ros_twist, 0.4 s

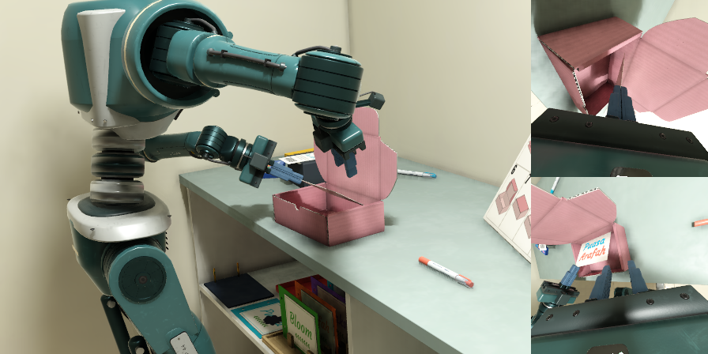R 380 -169 982, 37 41 -83, 9 -91 -41, 30. L 380 56 909, 79 -41 -46, 52 5 85, 0. Base. Camera -323 -1408 1338, 38 89 -25, 91 -41 -8

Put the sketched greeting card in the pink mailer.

right_twist: {linear: {x: 0.000, y: 0.000, z: 0.000}, angular: {x: 0.00, y: 0.00, z: 0.00}}
right_gripper: {position: 0.030}
left_twist: {linear: {x: 0.004, y: -0.004, z: -0.017}, angular: {x: -0.01, y: 0.03, z: 0.00}}
left_gripper: {position: 0.000}
cmd_vel: {linear: {x: 0.000, y: 0.000}, angular: {z: 0.000}}
